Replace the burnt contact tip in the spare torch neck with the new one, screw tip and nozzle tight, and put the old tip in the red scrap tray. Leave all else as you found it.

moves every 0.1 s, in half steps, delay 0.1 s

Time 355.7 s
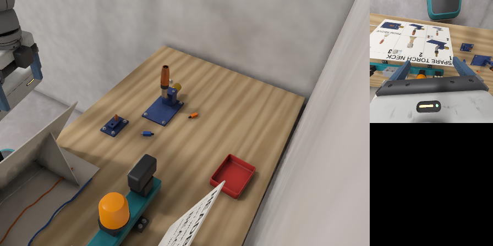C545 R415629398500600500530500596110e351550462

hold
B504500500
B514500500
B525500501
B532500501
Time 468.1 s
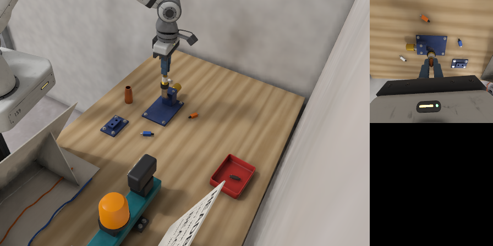C545 R495671482499600500459499409010e413570476

R500500500500590500500
R500500500500616500500
R500500500500620500500
R500500500500620500500
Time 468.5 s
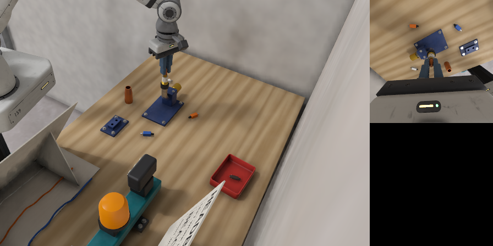C545 R495671483499600500411499455010e413570476

R500500500500620500500
R500500500500620500500
R500500500500620500500
R500500500500620500500
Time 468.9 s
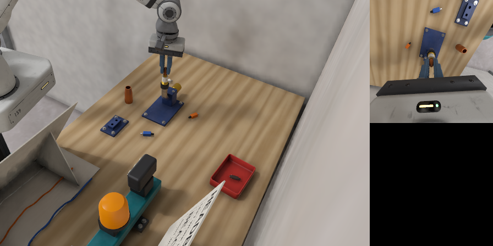C545 R495671483499600500406499535010e413570476

R500500500500620500500
R500500500500620500500
R500500500500620500500
R500502500500620500500
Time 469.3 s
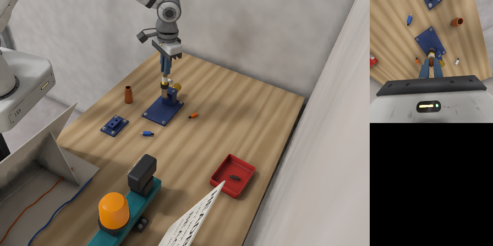C545 R495671483500600501463499593010e413570476

R501502502500620500500
R501502502500620500500
R501502502500620500500
R501502502500620500500
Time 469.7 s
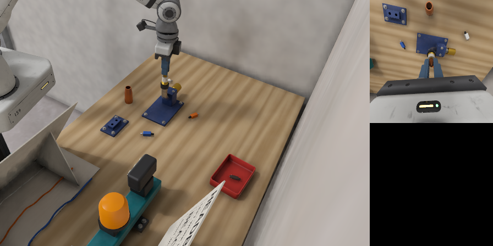C545 R495671483500600500553499585010e413570476

R501502502500620500500
R501502502500620500500
R501502502500620500500
R501502502500620500500
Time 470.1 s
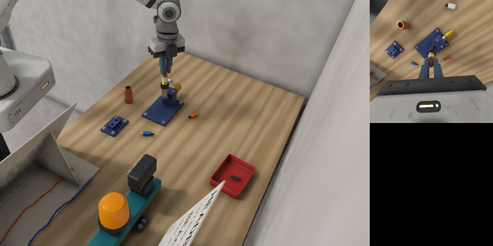C545 R496671483501600500596500529010e413570476

R500502500500620500500
R500500500500620500500
R500500500500618500500
R500500500500606500500
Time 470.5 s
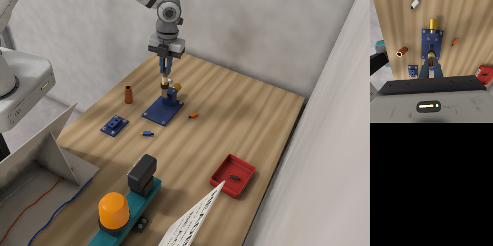C545 R496671483500600499586499449010e413570476

R500500500500590500500
R500500500500568500500
R500500500500550500500
R500500500500534500500
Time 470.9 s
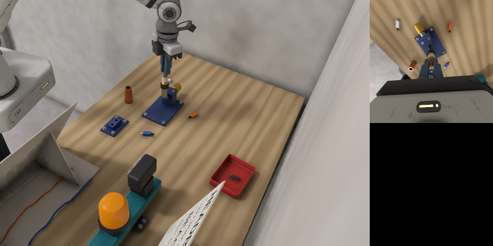C545 R496671483500600499548500412011e413570476

R500502500500522500500
hold
R500502500500504500500
hold
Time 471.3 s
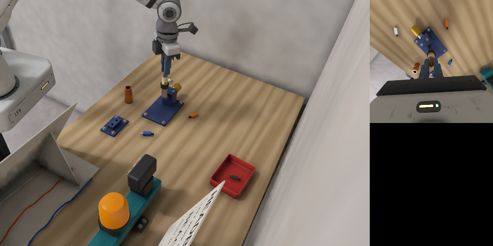C545 R496671483500600499542500409011e413570476

hold
R500502500500500500536
hold
hold
hold
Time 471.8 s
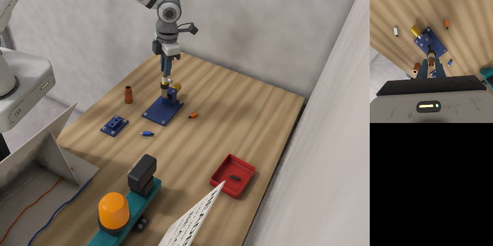C545 R496671483500600499542500409027e413570476

hold
hold
R500498500
hold
hold
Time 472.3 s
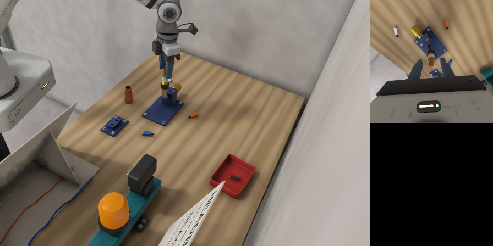C545 R496671483500600499542500409047e413570476

hold
R498480501500488500500
R495458504500472500500
R485438506500446500500
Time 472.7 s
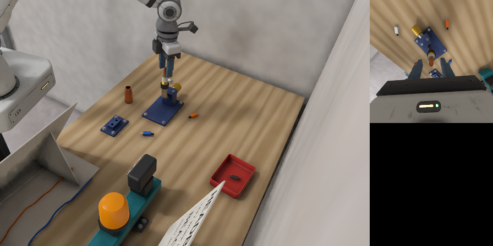C545 R495666483500600499553500415047e412568476

R474436509500424500500
R457454512500406500500
R443478517500396500500
R432496519500392500500
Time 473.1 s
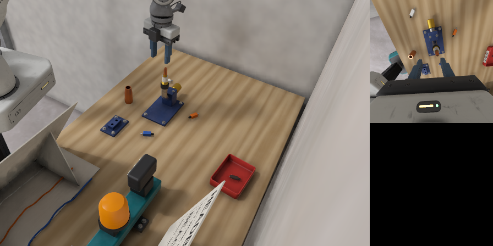C545 R488658485501600500590499457047e403562477

R431500520500392500500
R432504519501392502500
R436508517501392502500
R442518515498392501500
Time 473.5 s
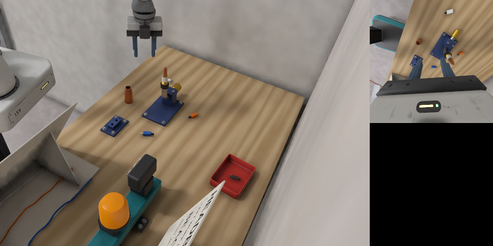C545 R474659489501600500595499530047e393557477

R449530515500392500500
R457550516500392500500
R465568516501392502500
R474582512498396501500
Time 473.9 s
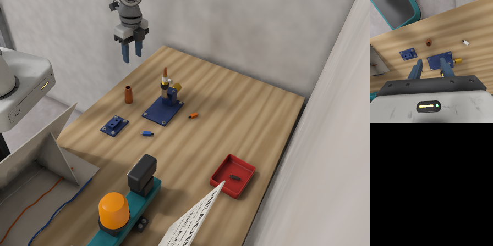C545 R464670493500600501541499591047e390556478

R482590506500406500500
R488588501500422500500
R494578502500438500500
R498560501500456500500
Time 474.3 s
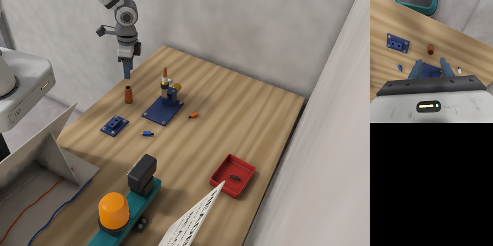C545 R462685493500600500495500600047e399560481

R499542498500470500500
R500522497500484500500
hold
hold
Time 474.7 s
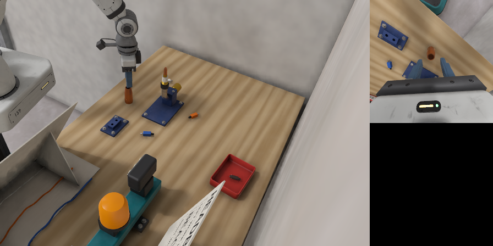C545 R462691493500600500481500598047e403563481

hold
hold
R498516497
R495534496
R494554495
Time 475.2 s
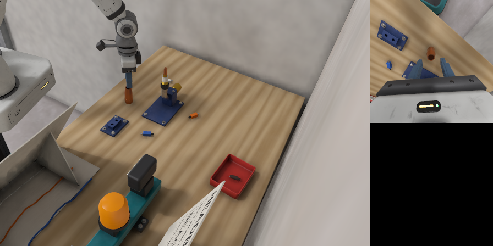C545 R462694493500600500481500598047e404564481

R496560495
R499564498
R503560500
R501550502
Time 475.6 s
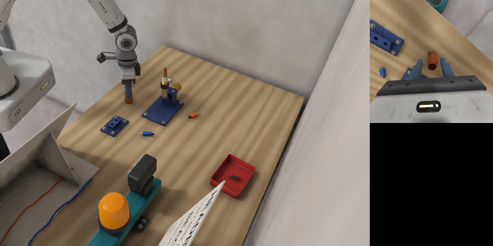C545 R462707492500600500481500598047e413570483

R500538500
R497520500
hold
hold
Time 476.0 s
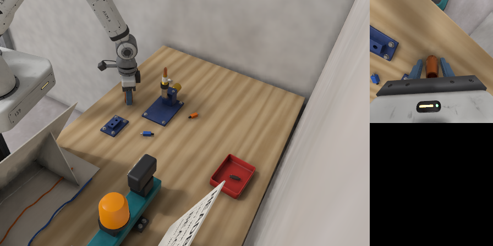C545 R461712492500600500481500598047e416573483

R500498500500500500460
R501500502500500500460
R501500502500500500460
R500500500500500500460
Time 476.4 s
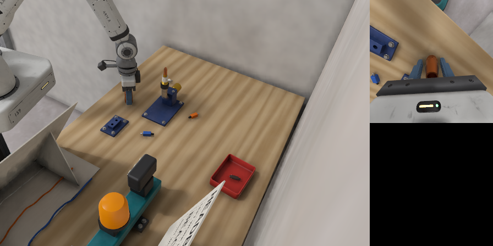C545 R461712492500600500481500598036e416573484

R500500500500500500464
hold
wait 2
R499478498500498500500
R497454500500490500500
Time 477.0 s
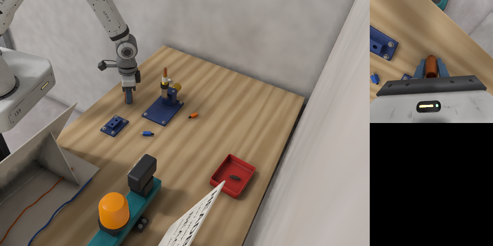C545 R461712492500600500481500598030e415572483

R496418498500466500500
R496392498500438500500
R496372498500418500500
R496366498500410500500
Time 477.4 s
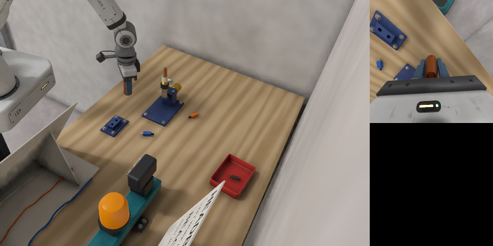C545 R461691492500600501447500585030e401562481

R500368500500406500500
R507372500500402500500
R526382498498398501500
R548394495498392501500
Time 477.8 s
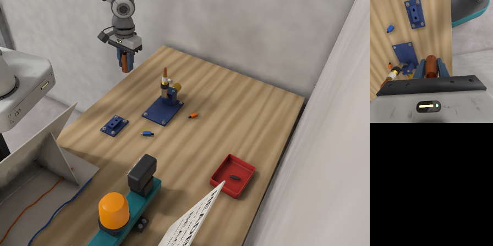C545 R462665492500600500405500533030e387555478

R575422485500390500500
R596450475500390500500
R610476467500398500500
R614496467500408500500
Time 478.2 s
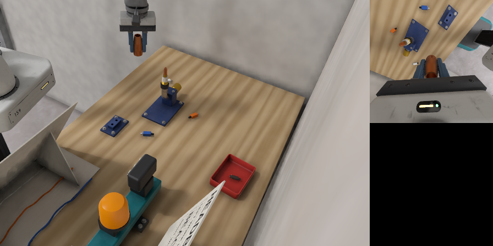C545 R477654488499600500405499467030e395558477

R595514471500420500500
R568528478499432498500
R536534489500450497500
R515534494500468497500
